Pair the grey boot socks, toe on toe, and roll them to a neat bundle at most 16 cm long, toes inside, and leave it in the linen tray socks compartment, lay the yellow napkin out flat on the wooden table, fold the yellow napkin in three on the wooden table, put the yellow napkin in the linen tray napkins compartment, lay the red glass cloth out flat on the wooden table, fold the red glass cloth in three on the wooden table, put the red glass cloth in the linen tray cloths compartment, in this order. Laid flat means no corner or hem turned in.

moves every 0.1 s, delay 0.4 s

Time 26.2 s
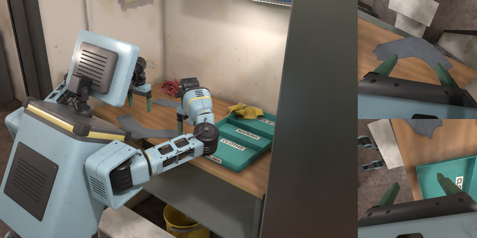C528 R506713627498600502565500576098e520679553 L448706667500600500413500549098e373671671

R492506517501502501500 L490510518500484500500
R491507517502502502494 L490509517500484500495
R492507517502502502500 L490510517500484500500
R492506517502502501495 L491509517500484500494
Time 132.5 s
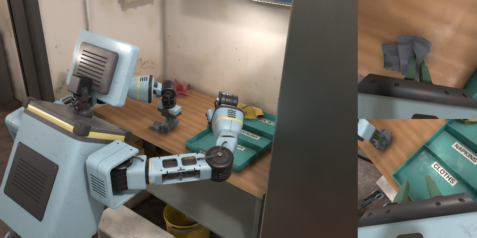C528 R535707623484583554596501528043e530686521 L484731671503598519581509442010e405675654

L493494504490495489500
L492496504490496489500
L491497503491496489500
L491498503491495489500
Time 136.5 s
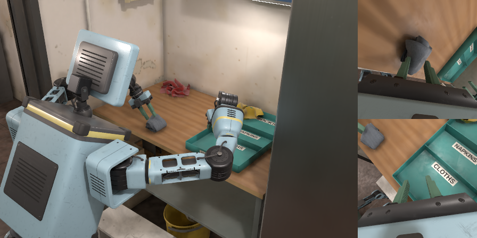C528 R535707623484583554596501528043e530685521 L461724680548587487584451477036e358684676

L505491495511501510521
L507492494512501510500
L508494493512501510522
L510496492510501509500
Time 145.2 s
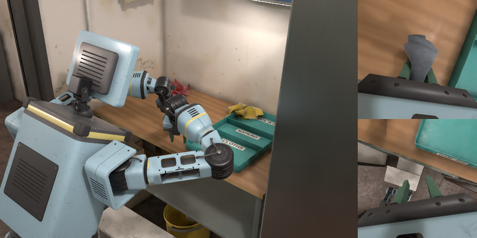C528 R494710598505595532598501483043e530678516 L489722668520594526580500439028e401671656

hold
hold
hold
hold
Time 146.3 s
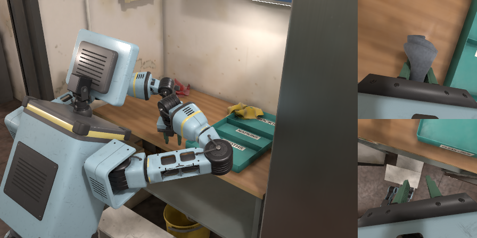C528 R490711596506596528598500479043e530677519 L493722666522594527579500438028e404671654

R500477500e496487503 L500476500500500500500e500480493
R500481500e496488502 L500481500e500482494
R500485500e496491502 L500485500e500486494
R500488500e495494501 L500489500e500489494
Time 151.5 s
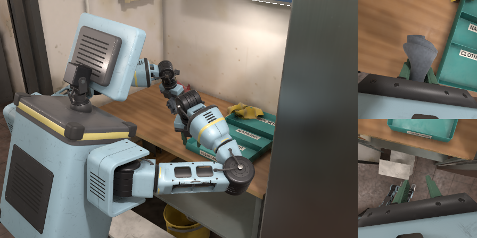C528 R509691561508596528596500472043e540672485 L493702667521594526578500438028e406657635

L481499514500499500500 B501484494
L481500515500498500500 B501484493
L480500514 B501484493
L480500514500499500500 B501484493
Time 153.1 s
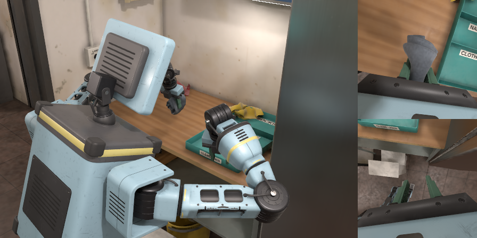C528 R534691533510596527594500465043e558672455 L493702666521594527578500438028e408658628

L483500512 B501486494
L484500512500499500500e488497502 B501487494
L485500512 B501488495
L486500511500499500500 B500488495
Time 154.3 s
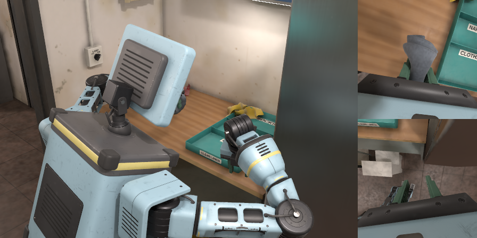C528 R548691515512596527592500460043e569672437 L493702666522594527578500438028e412659619

L497501503 B500497499
L497499501
B500499499
L498500501
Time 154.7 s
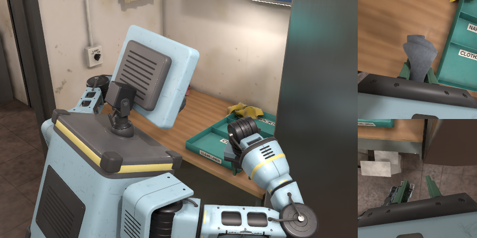C528 R550691512512596527591500459043e571672433 L493702666522594527578500438028e413659618

L496500500500499500500 B501500498
L494500500 B501500497
L492500501500499500500 B501500495
L490500502 B502500494
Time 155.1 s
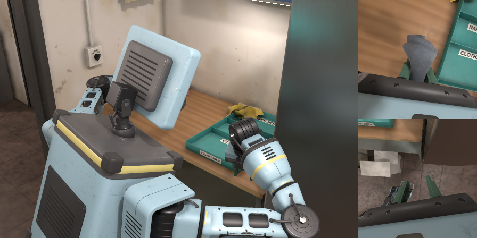C528 R551691511512596527591500459043e571672432 L493702666522594527578500437028e413659617

L488500502500498500500 B503500493
L486501502 B503500491
L484500502499498500500 B503500489
L481499502499497500500 B504499488
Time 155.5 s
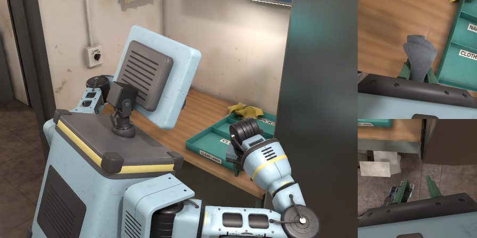C528 R551691510512596527591500458043e571672431 L493702666522594527578500438028e412659618

L479500502500497500500 B505499487
L478501502500498501500 B505500486
L475500503500497501500 B505500485
L472500503500496500500 B505500483
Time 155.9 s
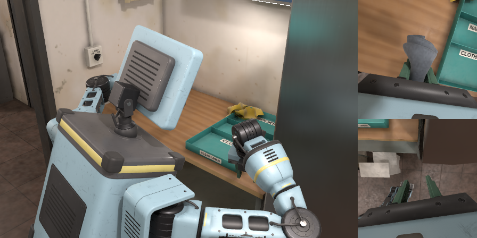C528 R553691508513596526590500456043e571672428 L493702666522594527578500438028e412660619

L471500503500496500500 B506500482
L471500503500497500500 B506500481
L469500503500496500500e473500496 B506500481
L467500503500496500500 B507500480
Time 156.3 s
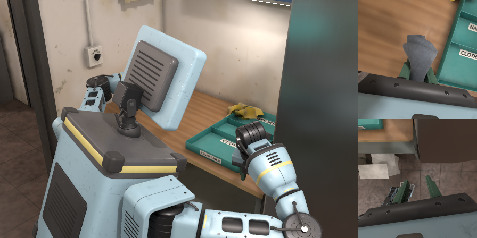C528 R557691504514596526588500452043e570672424 L493702666521594527578500438028e411661621

L466500504500496500500 B507499479
L465502504499496501500 B507499478
L465499503500495500500 B508500477
L463499503500495500500 B508500476
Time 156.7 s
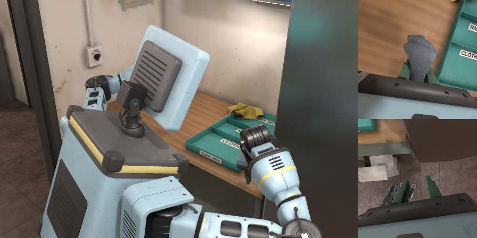C528 R559691500515596525585500448043e569672418 L493702666521594527578500438028e410662624

L462501505500495500500 B508500476
L462500504500496500500 B508499476
L461499503499496500500 B508499476
L461500503499495500500 B508500476
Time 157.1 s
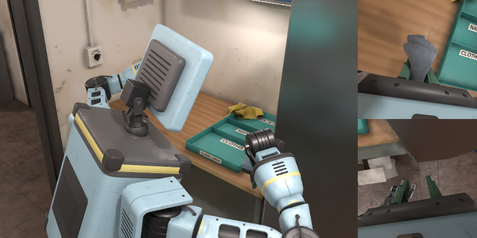C528 R564691492517596524581500441043e567672411 L493702666521594527579500438028e409663625

L461500504500495501500e471509489 B508500476
L461500505500495501500 B508500475
L462500504500495500500 B508499475
L462499503500495500500e471506487 B508499476
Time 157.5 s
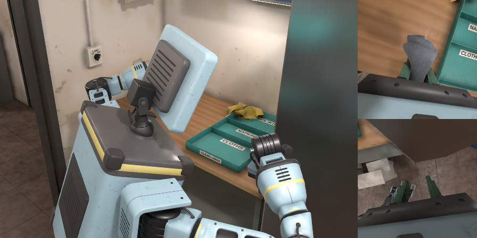C528 R567691485519596522576500436043e565672404 L493702666522594527578499438028e410665625

L462500503500495500500 B508500477
L463500504500495500500e473509486 B507500477
L463501504500496500500 B507500476
L464500503500496500500 B507500477
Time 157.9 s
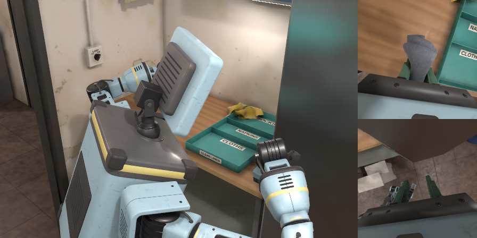C528 R570691478520596521571500430043e562672397 L493702667521594527578500438028e411668625

L465500503500495501500e477508486 B508499478
L467500504499495501500 B507499479
L469500503499496500500 B507500480
L469500503500497500500 B506500481
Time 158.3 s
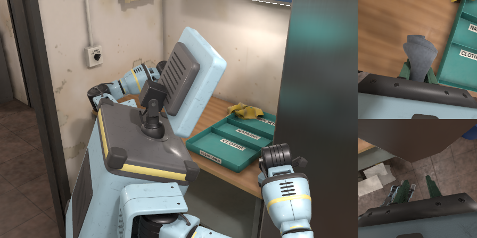C528 R573691470522596519566500425043e558672390 L492702667522594527578500438028e412672623

L470500504500497500500e482507487 B506500481
L472500503500496500500 B506500482
L475500502500496500500 B506500484
L477500502500497501500 B505500485
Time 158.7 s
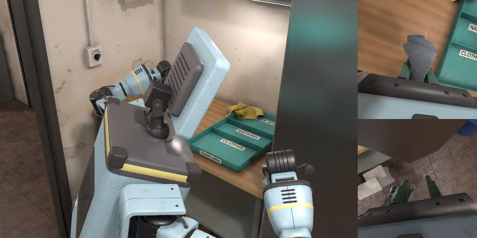C528 R575691463523596518561500421043e555672384 L493702666521594526579500438028e415674620

L478500502500498501500e488505490 B504499486
L479500503500498500500 B504499487
L482499502500497499500 B504500489
L484499502 B504500490
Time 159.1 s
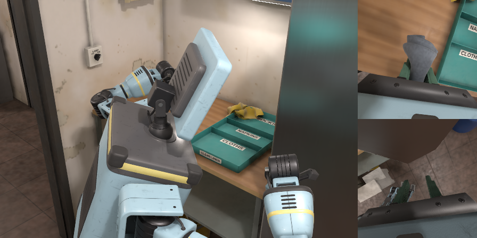C528 R576691457524596517557500418043e552672379 L493702666522594527579499438028e417677618

L486501502500498500500 B503500491
L489500501 B502500492
L491500500 B502500494
L493500501500499500500 B501500496
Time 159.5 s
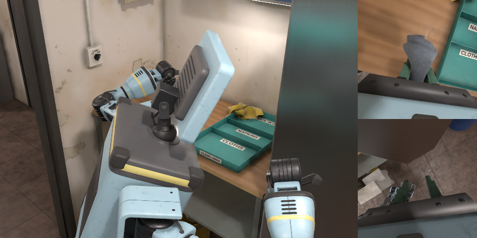C528 R576691453525596516553500415043e550672376 L493702666522594527579500438028e419678615

L496500501e499503499 B501500498
hold
hold
hold
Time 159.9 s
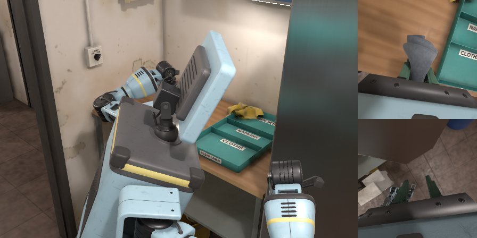C528 R577691450525596515551500414043e548672374 L493702666522594527578499438028e420678614

hold
hold
hold
L507500499
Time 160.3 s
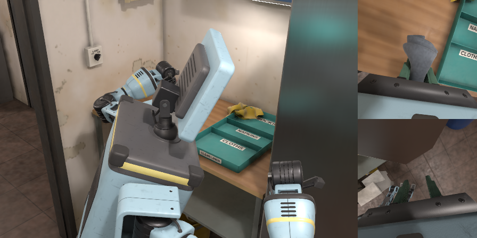C528 R577691450525596515551500414043e547672374 L493702666522594527579499438028e420679614

L515500498
L524500497500501500500
L531500496e518496514
L537500496500502500500
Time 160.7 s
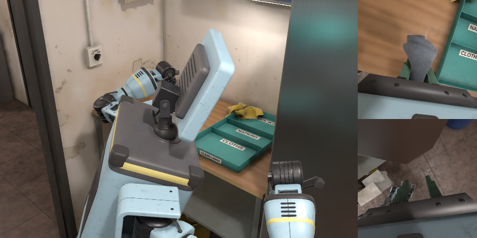C528 R577691450525596515551500414043e547671374 L493702666522594527579499438028e420679614

L540500496
L541501495501501500500e529494517
L542501495501501500500
L542500496500502499500
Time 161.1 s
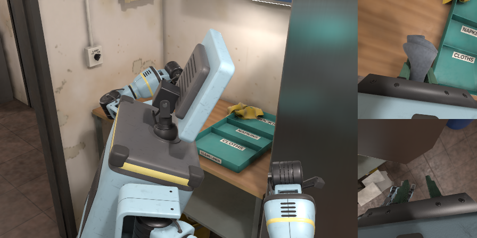C528 R577691450525596515551500414043e547671374 L504702665522594526578500437028e426677618

L541500496
L542501496500502500500
L542502497501502500500
L542501497
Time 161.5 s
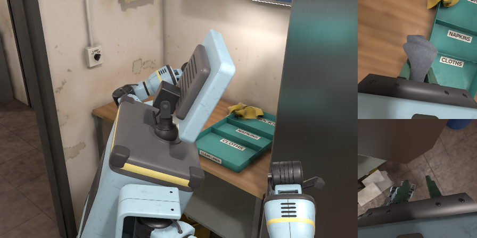C528 R577691450525596515551500414043e548672374 L523703663522594527577500436028e438674626

L541501496501501500500
L542501496500502499500
L542502497500502499500
L541503498
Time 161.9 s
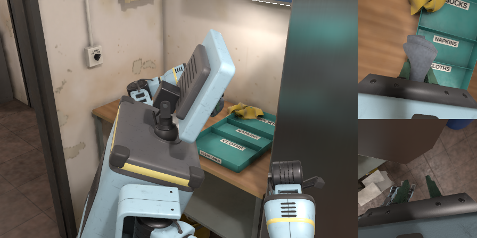C528 R577691450525596515551500414043e548672374 L541703662523594526575500434028e453669631

L541504499501501500500
L541506499501501499500e537492498
L540508498501501499500
L540509499501501499500
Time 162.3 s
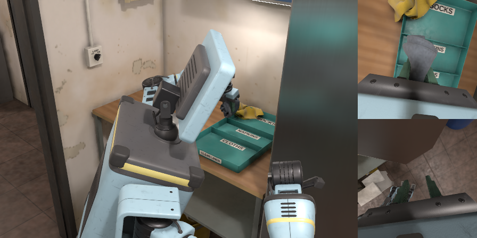C528 R577691450525596515551500414043e548672374 L559704661524594526573500432028e469666634

L539512499
L537509500e535496490
L532509500501501499500
L525506500
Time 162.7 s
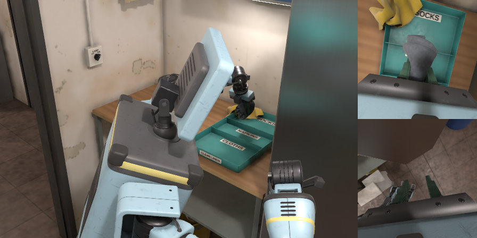C528 R577691450525596515551500414043e547671374 L575706660525593526573500431028e486663633

L518504500
L510502500
hold
hold
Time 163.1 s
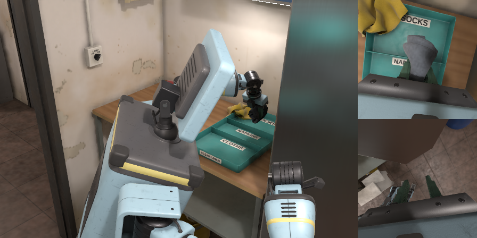C528 R577691450525596515551500414043e547672374 L592712660525593527572500430028e502662629

hold
hold
hold
L499500501
